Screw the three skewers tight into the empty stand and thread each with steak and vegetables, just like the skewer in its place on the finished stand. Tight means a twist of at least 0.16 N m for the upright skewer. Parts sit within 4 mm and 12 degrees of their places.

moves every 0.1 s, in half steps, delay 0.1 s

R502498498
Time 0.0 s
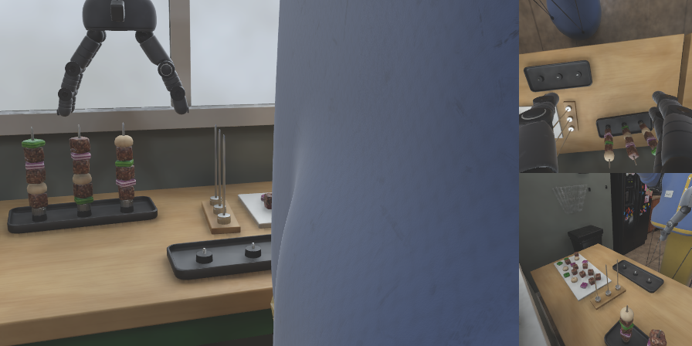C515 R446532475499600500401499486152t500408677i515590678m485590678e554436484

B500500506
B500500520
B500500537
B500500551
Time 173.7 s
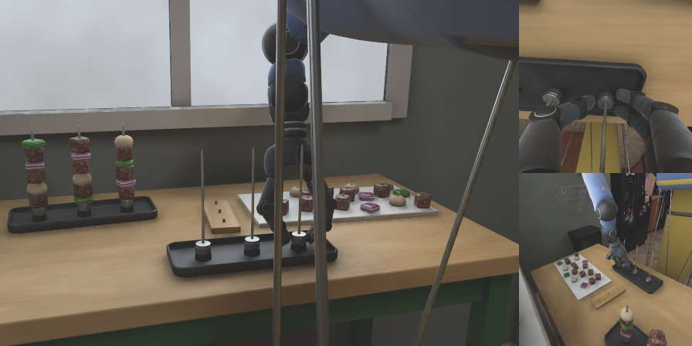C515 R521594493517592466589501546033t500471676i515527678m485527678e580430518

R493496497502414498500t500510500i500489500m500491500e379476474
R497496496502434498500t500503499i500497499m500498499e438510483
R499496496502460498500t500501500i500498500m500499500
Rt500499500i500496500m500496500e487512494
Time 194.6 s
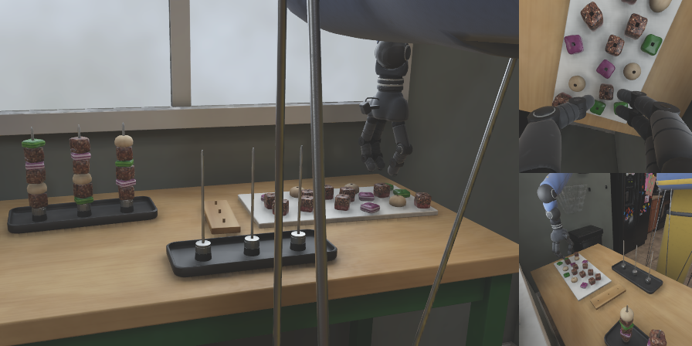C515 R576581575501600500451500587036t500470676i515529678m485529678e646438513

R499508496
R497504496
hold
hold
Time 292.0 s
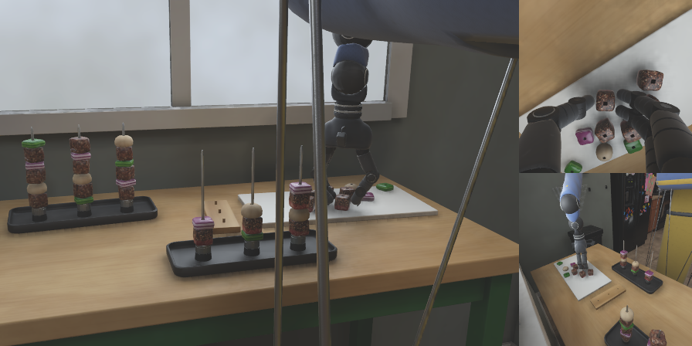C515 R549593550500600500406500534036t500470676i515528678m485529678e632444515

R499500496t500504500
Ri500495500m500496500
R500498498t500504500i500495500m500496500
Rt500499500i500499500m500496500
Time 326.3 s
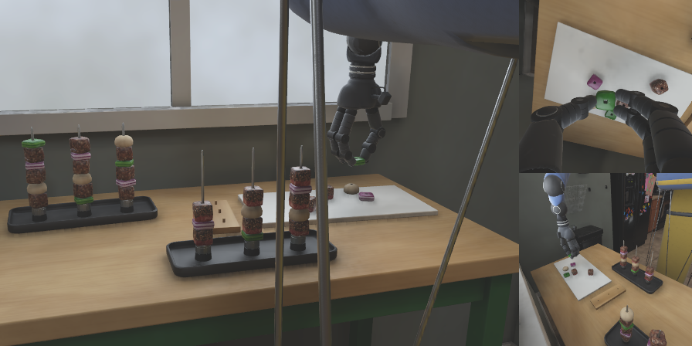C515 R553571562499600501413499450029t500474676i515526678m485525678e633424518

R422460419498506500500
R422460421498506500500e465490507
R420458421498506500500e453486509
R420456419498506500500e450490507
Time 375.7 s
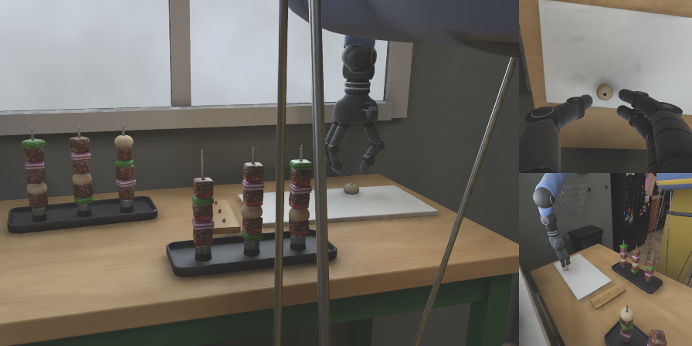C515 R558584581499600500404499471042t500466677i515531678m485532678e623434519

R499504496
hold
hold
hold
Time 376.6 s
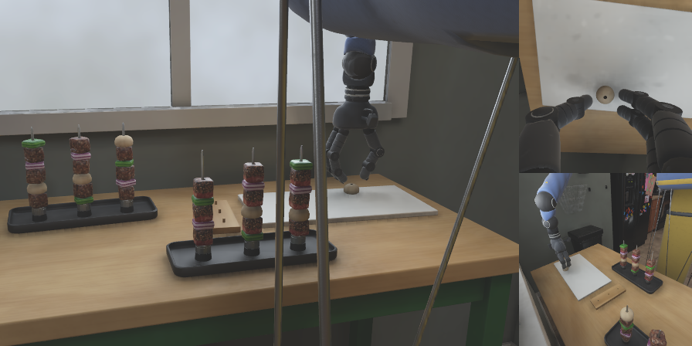C515 R558589581499600500404499471042t500466677i515531678m485532678e622438518

R500526498
R501514496
R502504498
R502502498t500505500i500496500m500497500
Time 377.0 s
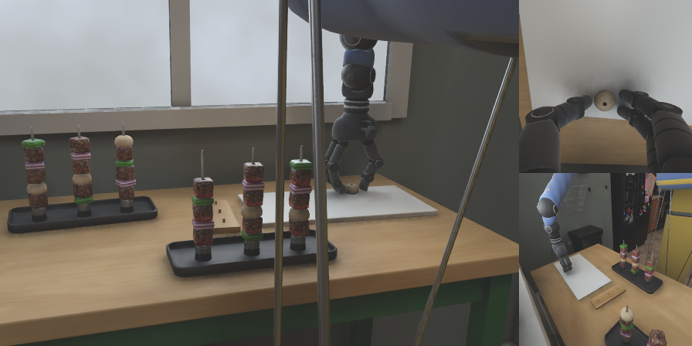C515 R558594581499600500404499471042t500466677i515531678m485532678e620441518

R499502496i500495500m500496500
Rt500505500i500495500
Rt500506500i500495500m500496500
Ri500495500m500496500
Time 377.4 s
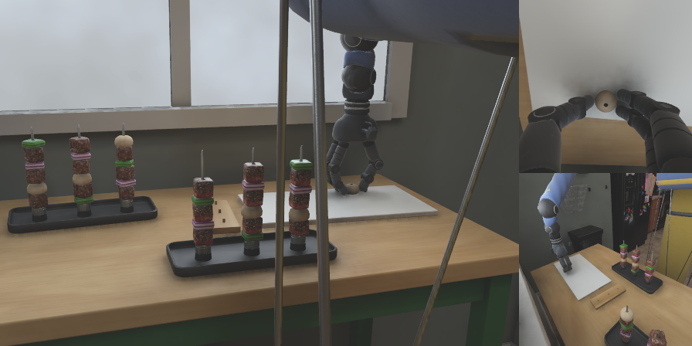C515 R559595581499600500404500471035t500470677i515527678m485528678e620441518

R497502496t500506500i500495500m500496501
Rt500502500i500499500m500496501
Rt500501500m500495500
R497500496t500504499i500498499m500499499
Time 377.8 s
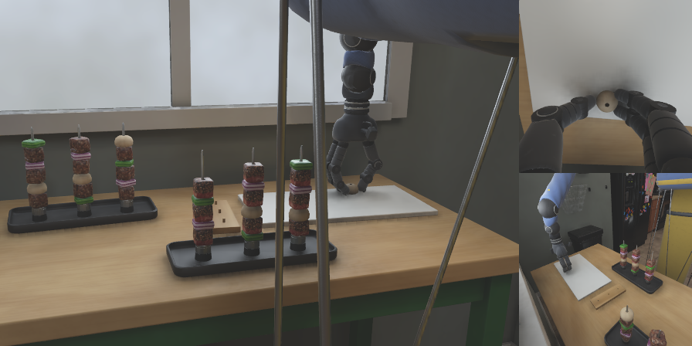C515 R559595581500600500404500471029t500472677i515524678m485525679e620441518

R499498496t500507498i500495499m500497499
R499494496t500510497i500493498m500496498
R499488496m500494498
R499472496t500509497i500493498
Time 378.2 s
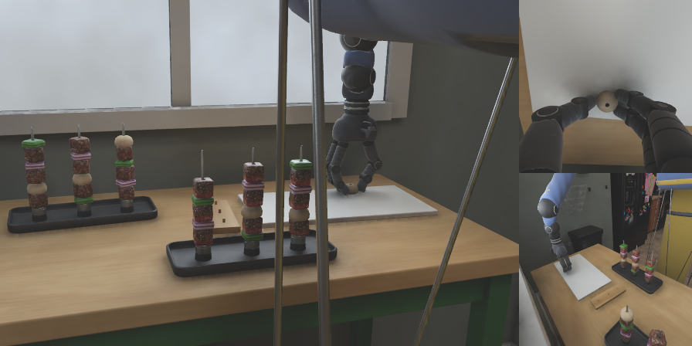C515 R558594581499600500404499471027t500474677i515524678m485524678e621441518

R497458494
R481444477e503466506
R461438454
R441436434
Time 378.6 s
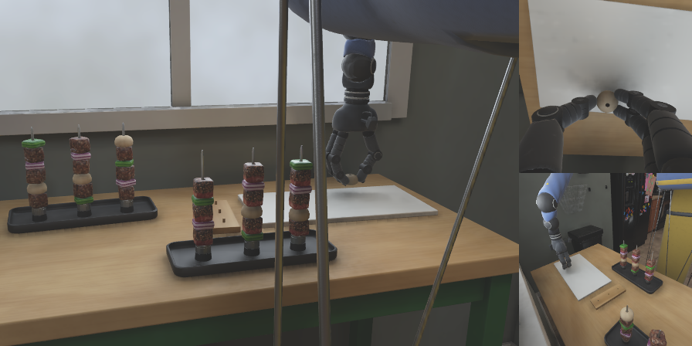C515 R556585578499600501404499471027t500474677i515524678m485524678e624433519

R430442418
R425448414
R425450414e478478504
R427450412e472476505
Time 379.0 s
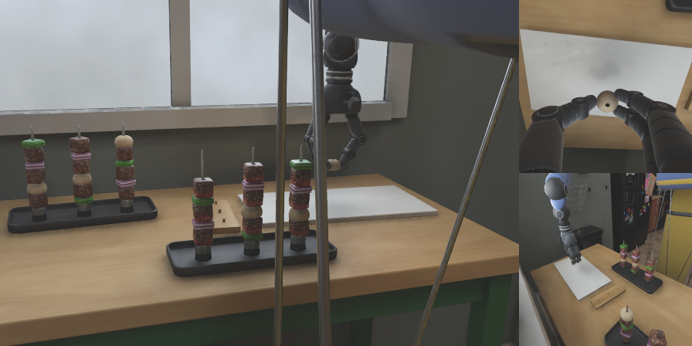C515 R541573561499600501404499471027t500474677i515524678m485524678e623427519

R427448412e467484506
R427450412e466484504
R427450416
R427452414
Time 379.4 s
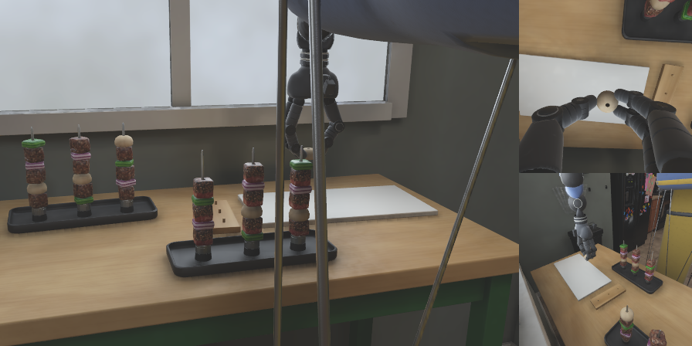C515 R523561540499600501404499471027t500474677i515524678m485524678e617422520

R427452412
R427450412e445482502
R425450412e437480502
R424456410e435486500
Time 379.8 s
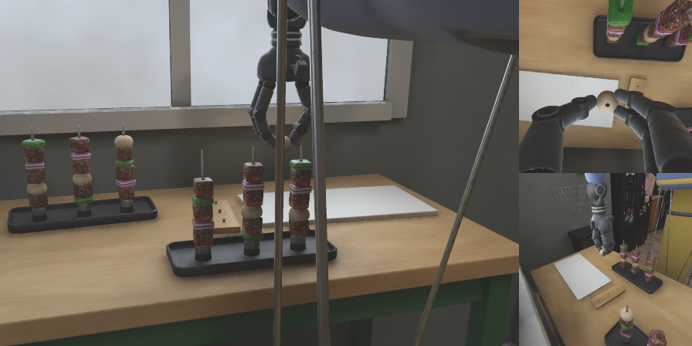C515 R509552524499600501404499471027t500474677i515524678m485524678e605418521

R424462408e429496499
R422468411e422496496
R420476411
R423482415
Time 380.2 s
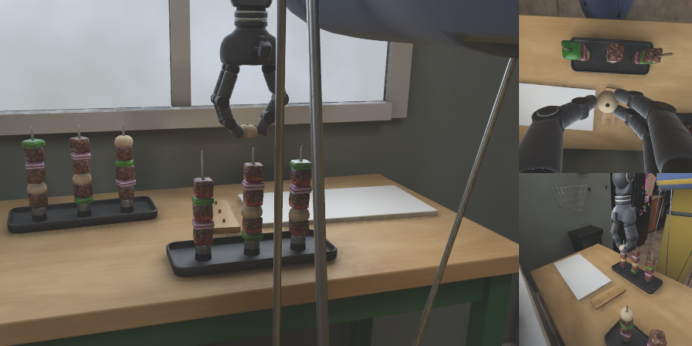C515 R492545504499600501404499471027t500474677i515524678m485524678e588416520

R432492419
R449496436
R465498456e456504492
R478500471
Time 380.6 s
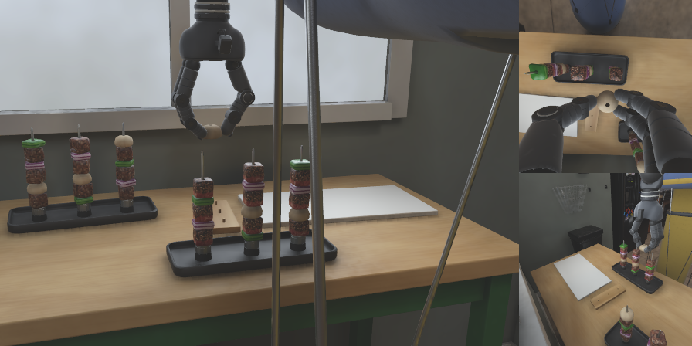C515 R479543489499600500404500471027t500474677i515524678m485524678e574418518

R488500482
R492498487
hold
R497498494
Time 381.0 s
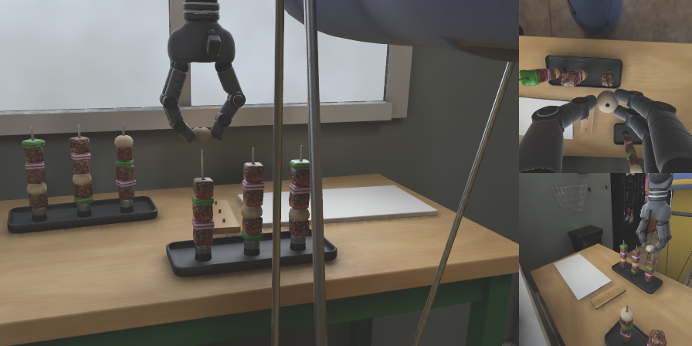C515 R476544486499600500404499471027t500474677i515524678m485524678e572418517

R497498496
hold
hold
hold
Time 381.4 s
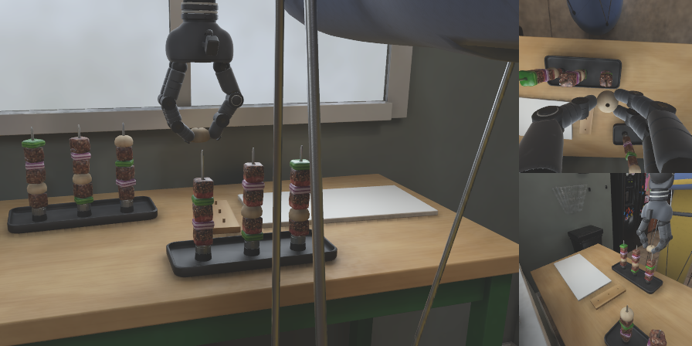C515 R476544486499600500404499471027t500474677i515524678m485524678e571418517

R504498487
R506500478
R507502474
R505504475
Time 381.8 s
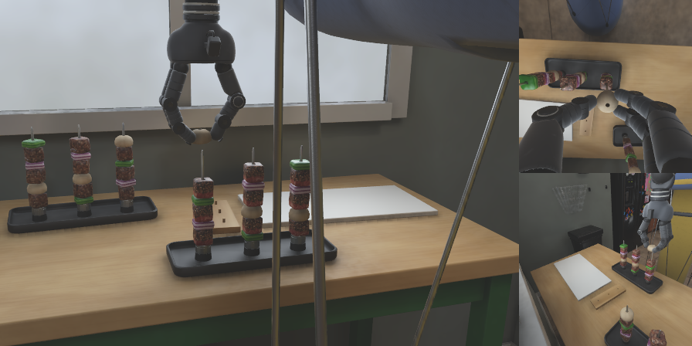C515 R478544482499600500404499471027t500474677i515524678m485524678e572419518

R503506481
R500506490
R501510496
R500514498
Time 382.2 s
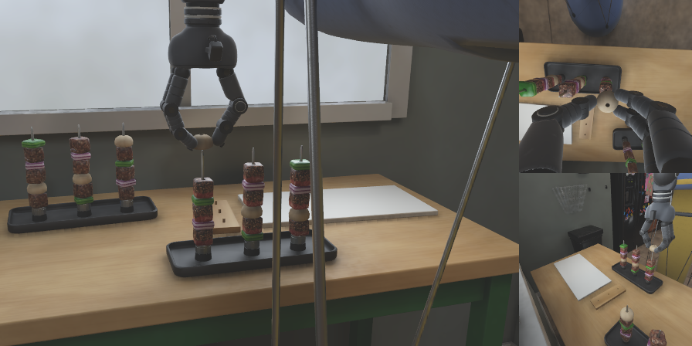C515 R478546480499600500404499471027t500474677i515524678m485524678e571421517

R500520498
R499526496
R501538496
R501546494t500506498i500494498m500495498e495526497
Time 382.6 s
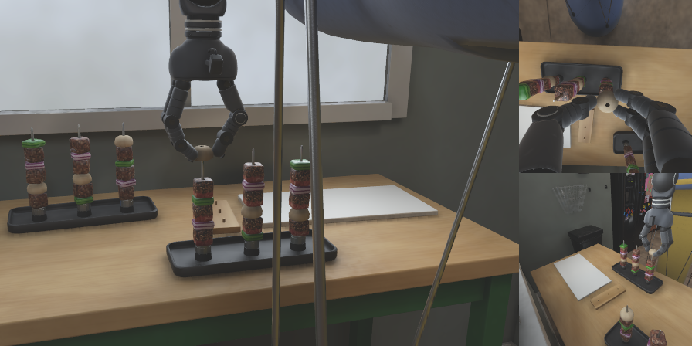C515 R478553480499600500404499471027t500474677i515524678m485524678e571426517

R501538494t500502500i500498500m500498500e495522497
R499524496t500499500i500501500m500501500
Rt500498500i500503500m500502500
R499500494t500497500i500504500m500504500
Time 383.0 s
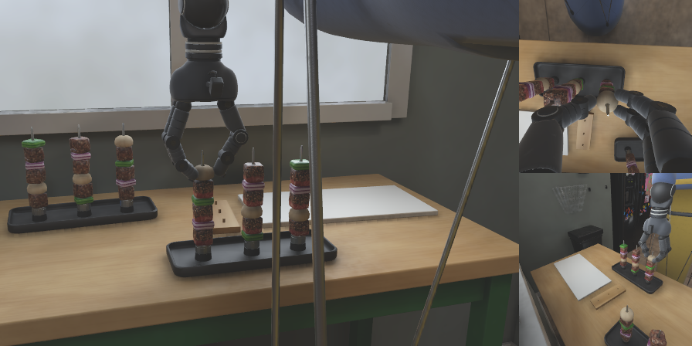C515 R478559480499600500404499471030t500473677i515525678m485526678e570429516

R499498496t500496500i500505500m500504500
Rt500492500i500508500m500508500
Rt500494500m500506500
hold
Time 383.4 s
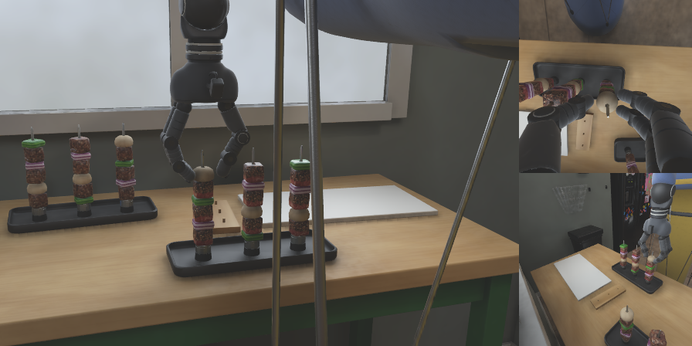C515 R478559480499600500404499471044t500466677i515532678m485532678e570429516

hold
R500486490
R502474479
R508456468
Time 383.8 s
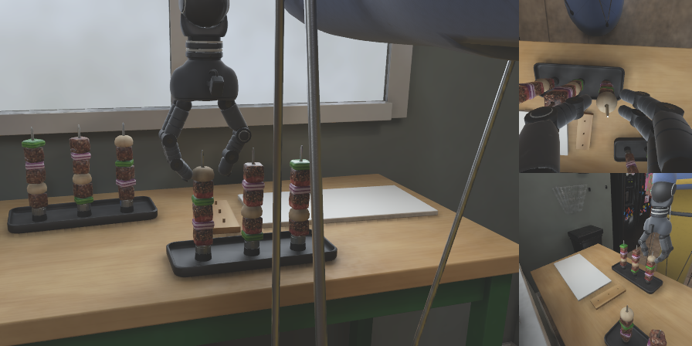C515 R479557478499600500404499471046t500465677i515534678m485534678e570428517

R514442457t500499500i500501500m500501500
R516428444e492434501
R518424435e479412496
R516430436t500499500i500501500m500501500e483430495
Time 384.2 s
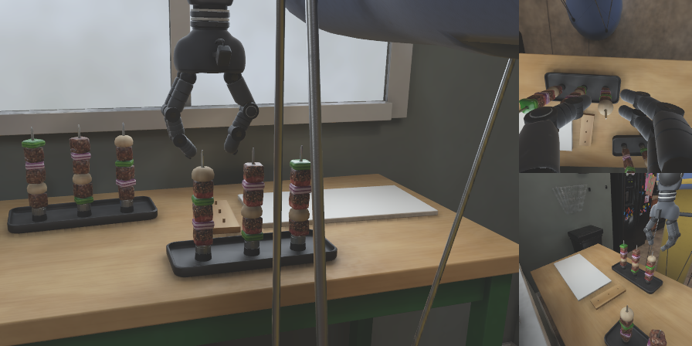C515 R482542467498600501404499471048t500464677i515535678m485535678e568415517

R515444440
R512458455
R509472470
R505486485
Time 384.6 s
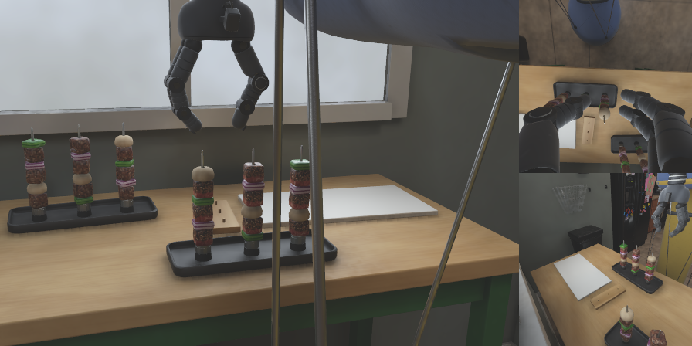C515 R485533458499600501404499471049t500463677i515535678m485535678e567408516

hold
hold
hold
hold
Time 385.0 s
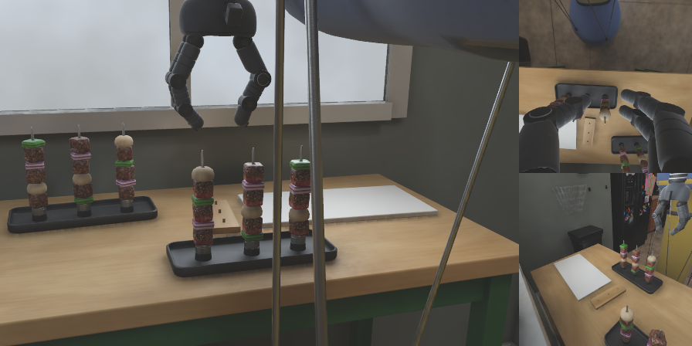C515 R486533457499600500404499471049t500463677i515535678m485535678e567408516

hold
hold
hold
hold
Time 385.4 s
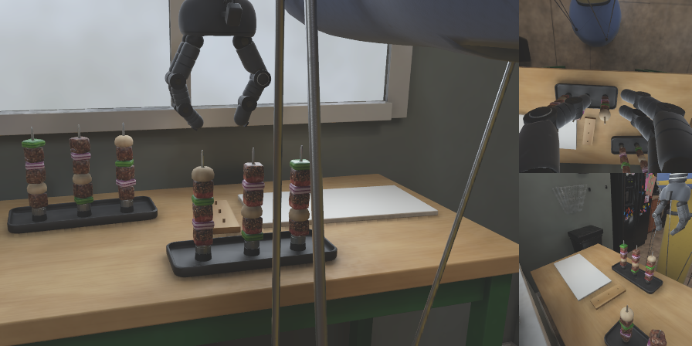C515 R486533457499600500404499471049t500463677i515535678m485535678e567408516

hold
hold
hold
hold
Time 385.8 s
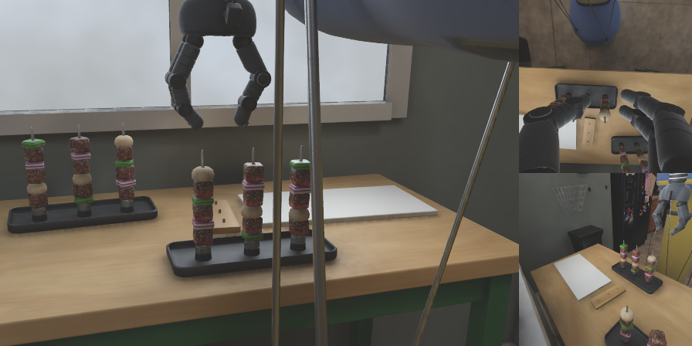C515 R486533457499600500404499471049t500463677i515535678m485535678e567408516

done
